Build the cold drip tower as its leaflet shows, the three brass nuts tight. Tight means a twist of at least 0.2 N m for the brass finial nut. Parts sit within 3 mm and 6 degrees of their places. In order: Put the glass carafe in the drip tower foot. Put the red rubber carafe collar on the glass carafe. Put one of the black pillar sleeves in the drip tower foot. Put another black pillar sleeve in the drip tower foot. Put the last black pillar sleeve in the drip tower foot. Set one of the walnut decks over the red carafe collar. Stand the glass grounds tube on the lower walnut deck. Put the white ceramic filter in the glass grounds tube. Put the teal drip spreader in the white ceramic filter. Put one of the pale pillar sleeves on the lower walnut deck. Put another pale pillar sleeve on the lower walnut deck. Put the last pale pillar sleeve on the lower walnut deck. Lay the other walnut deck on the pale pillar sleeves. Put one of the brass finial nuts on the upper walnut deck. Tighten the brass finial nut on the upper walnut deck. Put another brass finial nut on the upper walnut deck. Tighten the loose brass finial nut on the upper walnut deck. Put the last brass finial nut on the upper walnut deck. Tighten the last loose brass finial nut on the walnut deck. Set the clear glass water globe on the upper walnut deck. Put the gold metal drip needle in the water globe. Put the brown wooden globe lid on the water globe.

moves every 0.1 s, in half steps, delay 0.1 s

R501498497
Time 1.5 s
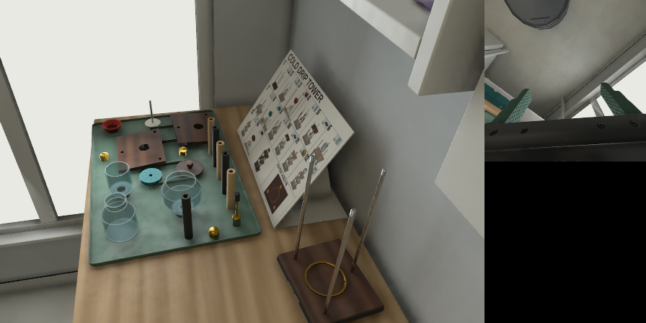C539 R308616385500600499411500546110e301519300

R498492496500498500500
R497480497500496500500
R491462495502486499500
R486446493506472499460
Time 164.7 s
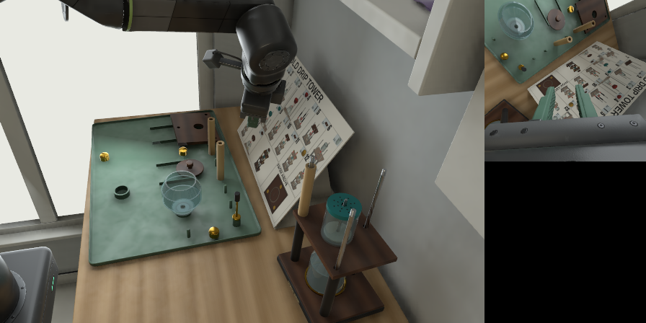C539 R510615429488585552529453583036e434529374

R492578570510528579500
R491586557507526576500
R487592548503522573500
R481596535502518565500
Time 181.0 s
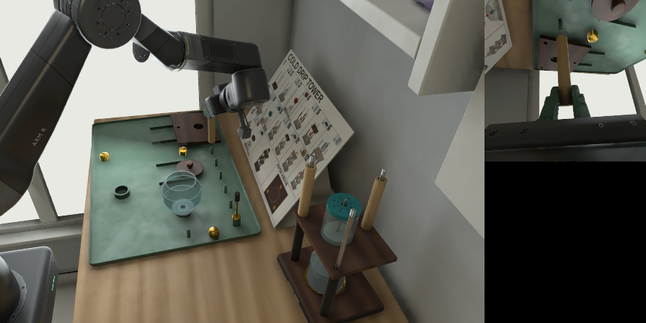C539 R484645487457565563417500444019e447553406

R516388458493518494500
R521392440490524493500
R529400425492532493500
R538410416491538491500
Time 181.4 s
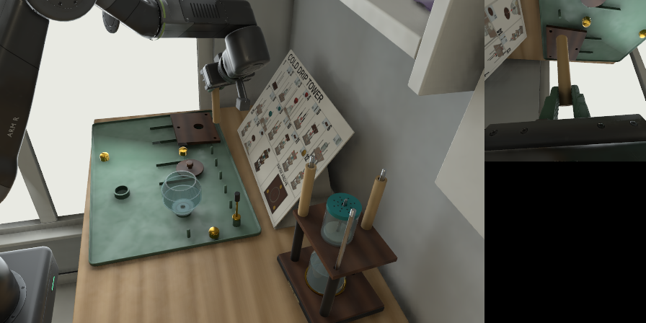C539 R488621477470570565410501457019e437538395

R543418407491542491500
R544424405492544493500
R544430400496546491500
R545432398498548492500
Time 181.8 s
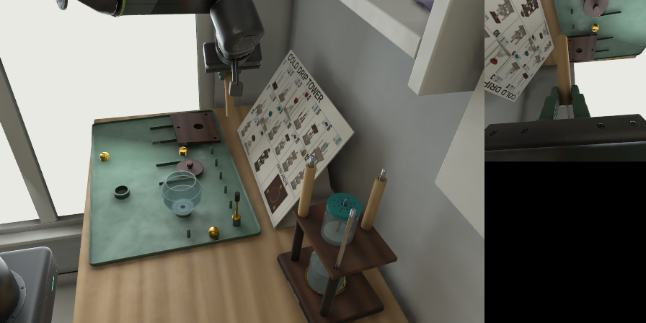C539 R498604457496575566401505488019e424526379

R547432397499548494500
R552434397502548495500
R553440396505546496500
R554442393505546497500
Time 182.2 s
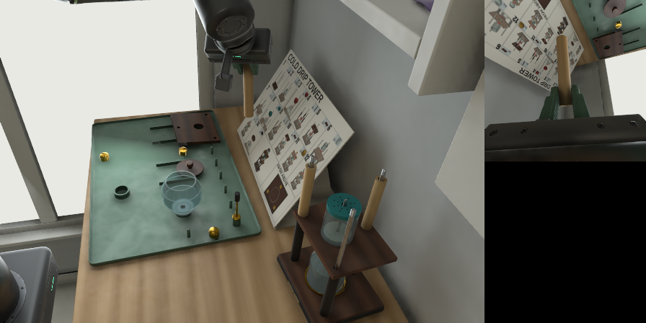C539 R510588432525573563404510527019e410518364

R553446390505544497500
R551452386506542499500
R550458384507540501500
R555462384509540500500
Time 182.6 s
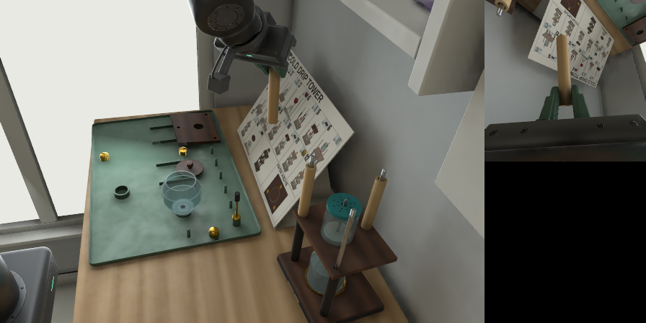C539 R520579410542570557416508553019e406517359

R559468385508536498500
R562474386508534498500
R562484386509530500500
R560494386507526501500
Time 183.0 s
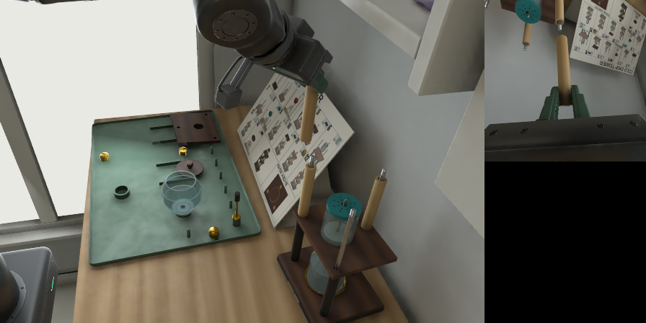C539 R533572385557567548433504574019e406517355

R556506397504520500500
R549516411504514498500
R539528431504510498500
R526536451
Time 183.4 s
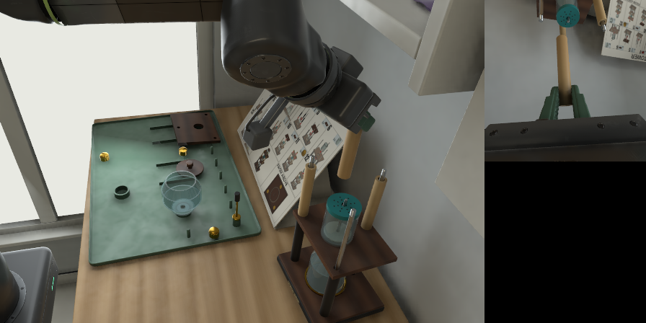C539 R545575364563565543443500582019e415519351

R514534469
R504524480
R498512492
hold
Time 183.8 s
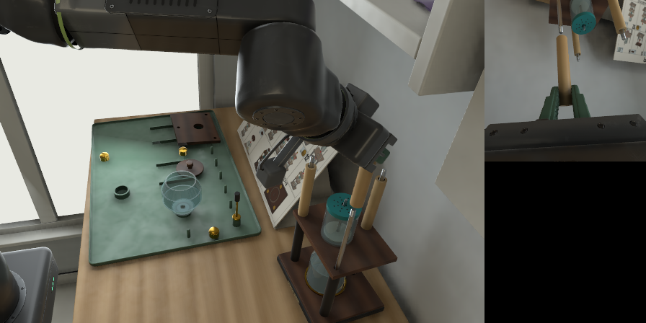C539 R548581357563565543444500583019e421521349

hold
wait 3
R497498503
hold
hold
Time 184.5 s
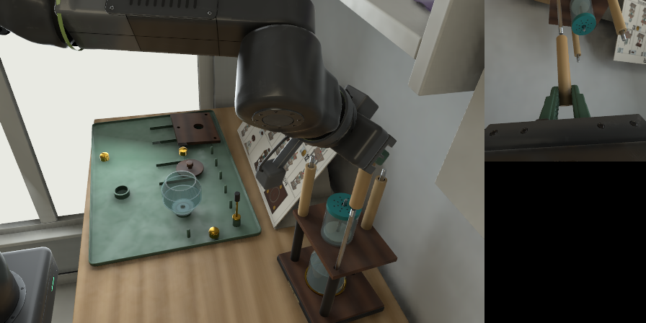C539 R548582358563565543444500583019e421521349

hold
R496500500
R493506499
R492508497497502499500
R495508498
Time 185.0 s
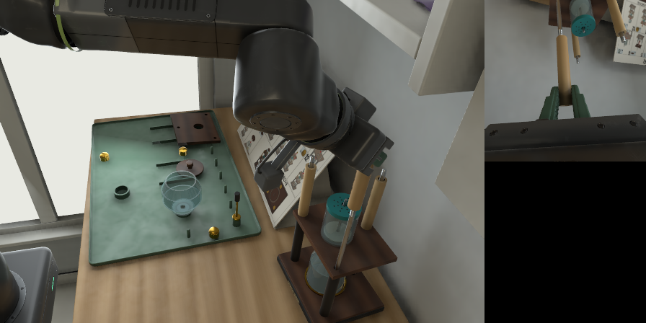C539 R547583357564565542445501583019e420520349

R496508500
R497510499
R497506499
hold
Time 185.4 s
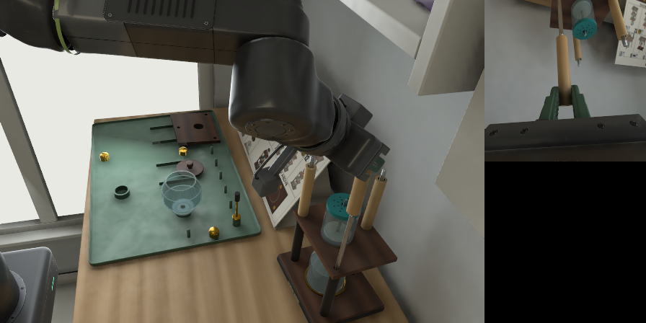C539 R547585357564565542445501583019e421521349

hold
R498498501
hold
R498502501
R498510501
R498528501
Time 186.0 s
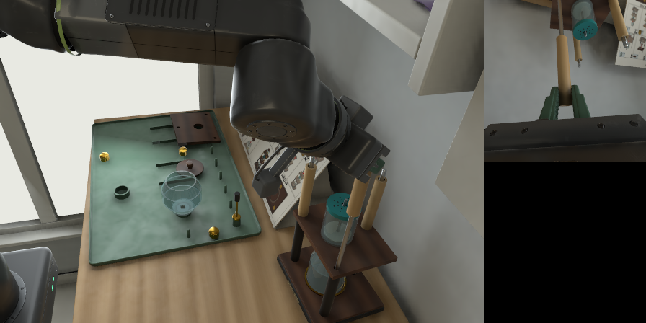C539 R547585357564565541445501583019e421521349

R498550501
R498568501
R497580499
R495584498
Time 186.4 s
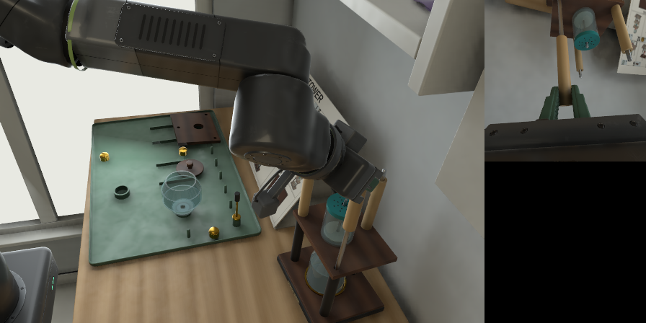C539 R547595357564565542445501583019e424522349

R493582499
R496570500
R496558500
R496540500
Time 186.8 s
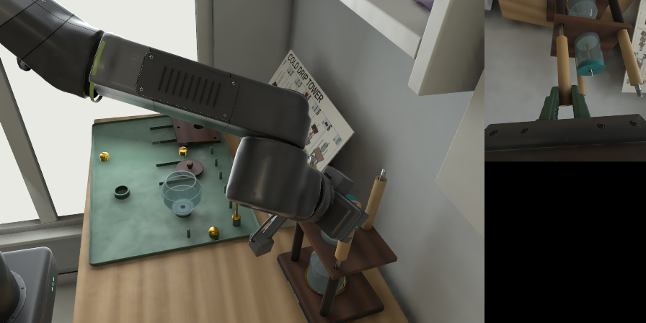C539 R547613357564565541445501583019e431525348

R496524500
R496510500
hold
hold
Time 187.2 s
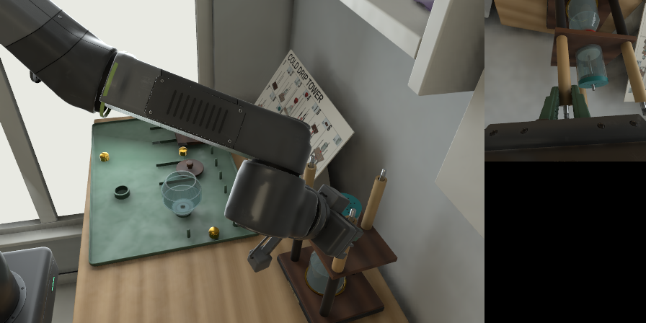C539 R547619357564565541445501583019e434526348

R498498501500500500500
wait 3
R498498501500500500515
R497498499500500500513
hold
hold
R496498502
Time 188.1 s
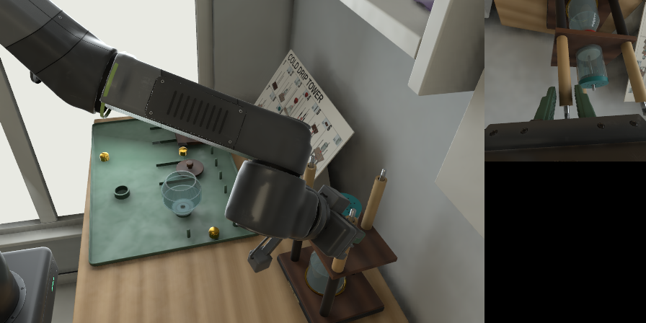C539 R547619357564565542445501583033e434526348

hold
hold
hold
R486494493
R471486485500498500500
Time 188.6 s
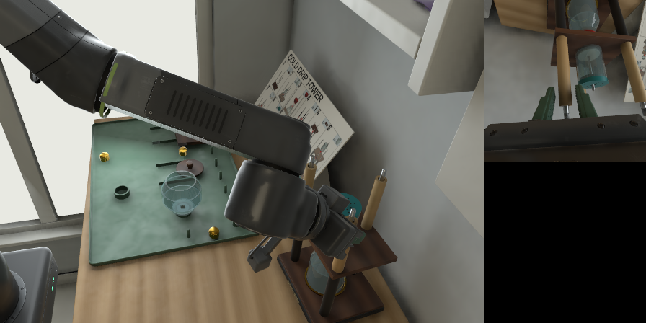C539 R547619357564565542445501583032e434526348

R453478480497496499500
R440472486496496500500
R430472506493494499500
R426476530490488498500
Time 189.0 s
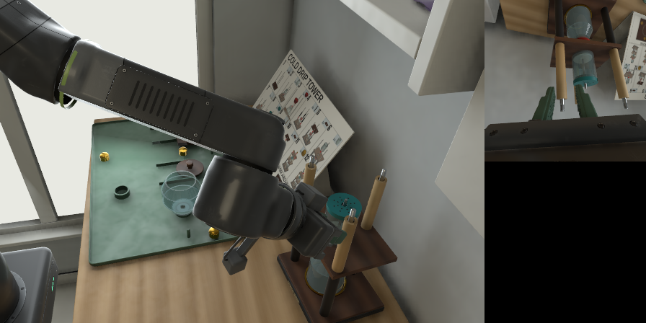C539 R537614354563566542443503582032e426523347

R421480558484482499500
R416486581477474497500
R419492597472466496500
R428500602470462496500
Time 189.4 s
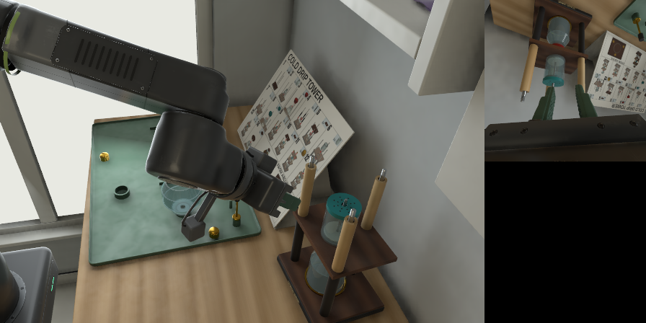C539 R519611368558570542431515571032e410518351

R439506605467458495500
R446510608467452495500
R456512610467450495500
R464514613467448495500
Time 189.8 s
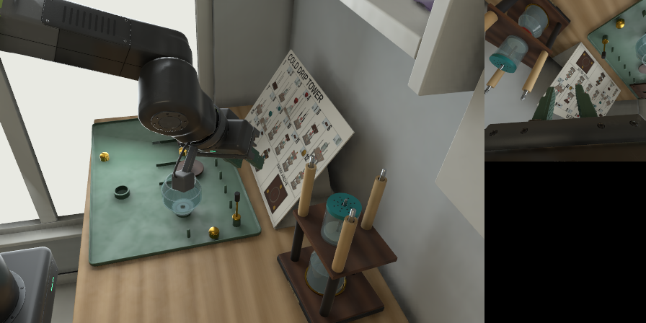C539 R506613394545580540412534533032e402516357

R470518615469444495500
R471522615469442495500
R473526614469442495500
R478526614472440496540
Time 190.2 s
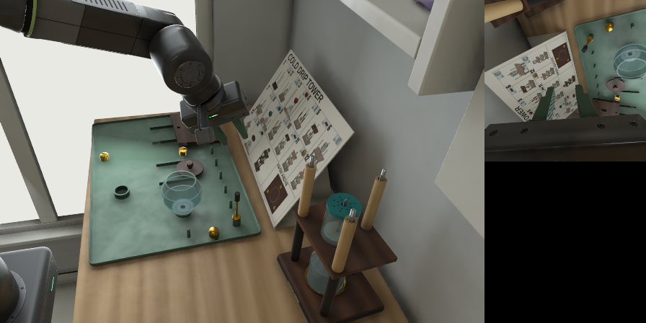C539 R500617416534587537409539491032e406517363

R479528611472438496540
R478530609472438497540
R478532609473438499540
R480532609474436501540
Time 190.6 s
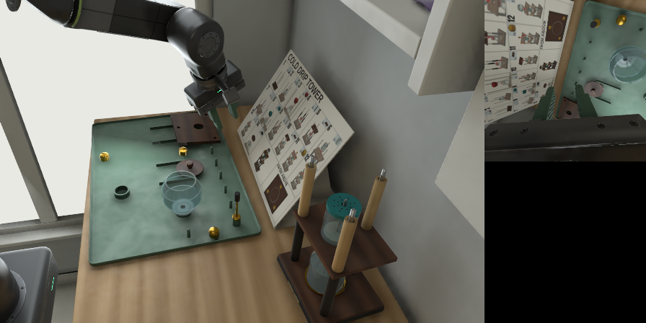C539 R495623441521593529425534443032e414522377

R477534608477436502540
R475534604479438503540
R471538604480440505540
R469542605480440505530
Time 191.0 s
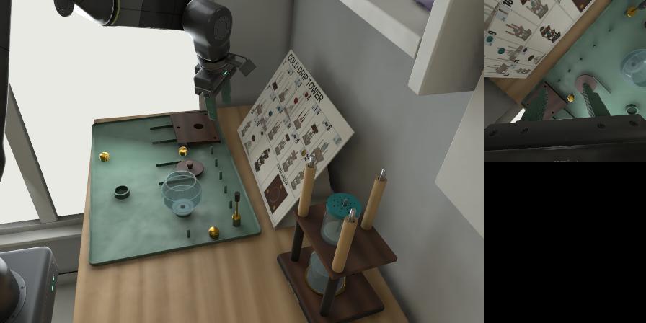C539 R491631464507598518460519410066e423532396

R467548601484442508500
R467552595486444509500
R465560587489450509500
R463568583491456509500
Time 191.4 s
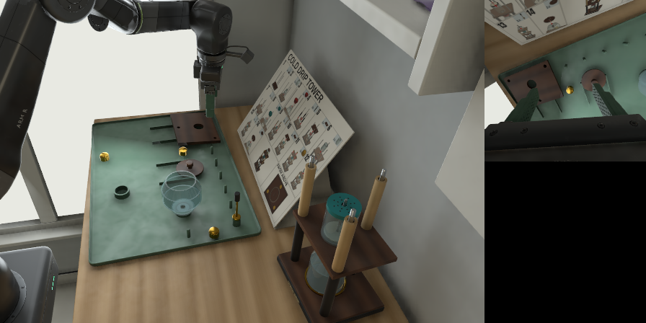C539 R483644489495600504506504400085e428552421

R467580572493466508500
R470586558496474506500
R478580539497484503500
R487566524499492503500
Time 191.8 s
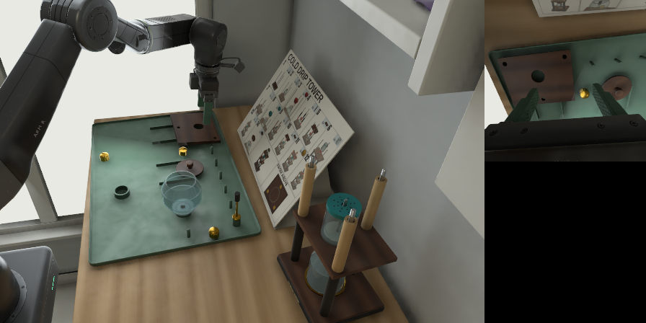C539 R477660501491600498525501403085e429567432

R492546512
R494528505
R496512500502500499500
hold
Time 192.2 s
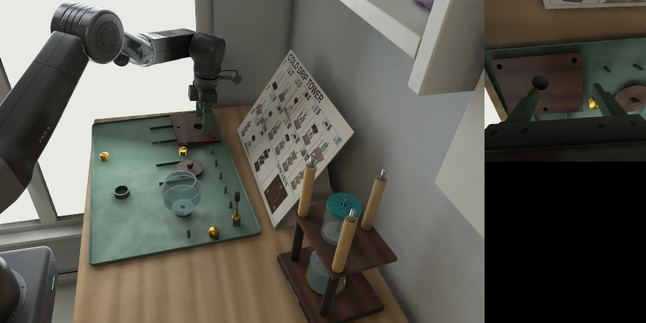C539 R475670504490599497528500404085e430575437

hold
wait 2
R500496496
R499496494
hold
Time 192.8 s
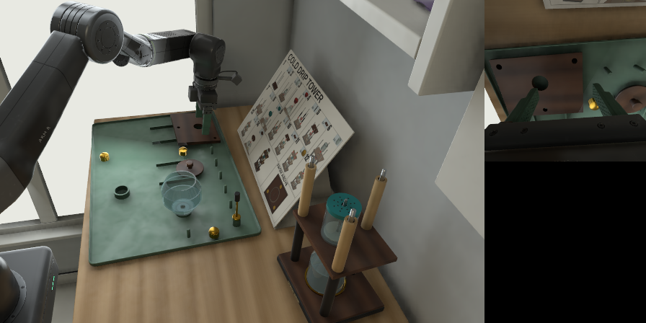C539 R476670504490599498528501404085e430575437

hold
R499498498
hold
R499504498
R498516501501502497500
R498524501500502496500
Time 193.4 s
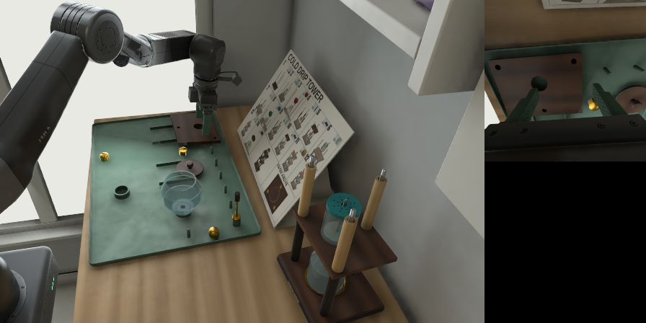C539 R476671504490599498527501404085e430575437

R496526500
R497520497
hold
R499500498
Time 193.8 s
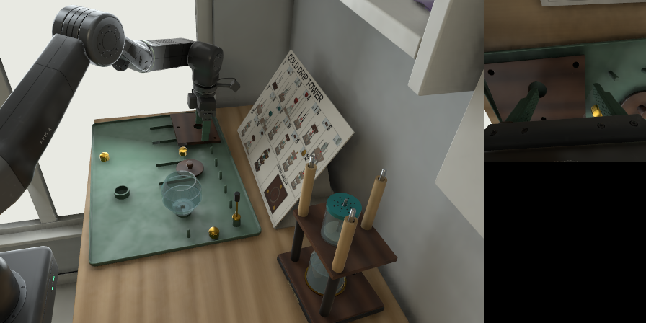C539 R475676504492600498527500404085e430577438

hold
hold
R497500497
R497504497
R497508497
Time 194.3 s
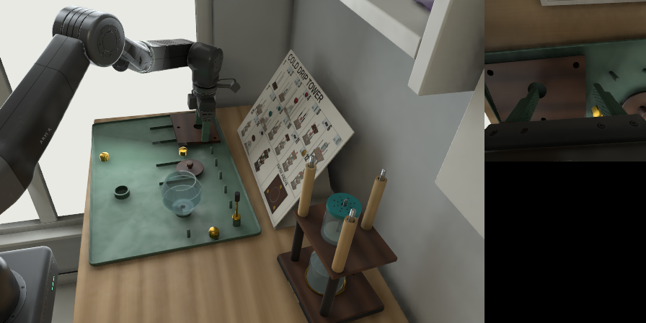C539 R475676504492600498527500404085e430577438

R498510496
R497508497
R497508499
R497508499
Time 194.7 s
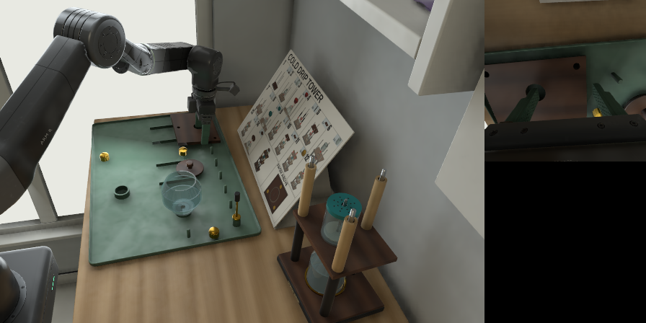C539 R475679504492600498527500404085e430578439

R499508498
R498506496
hold
hold
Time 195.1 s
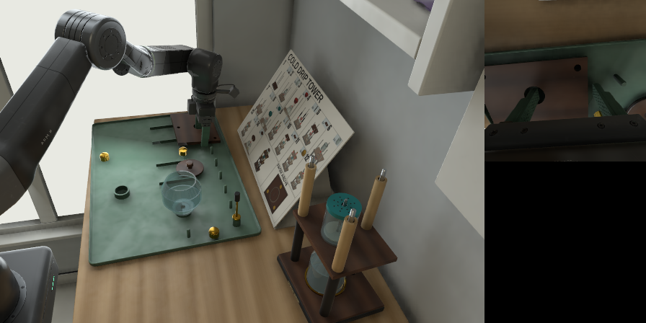C539 R475681504492600498527500404085e430579439

hold
R497498499500500500460
R497498499500500500460
R499498498500500500460
hold
R499498498500500500460
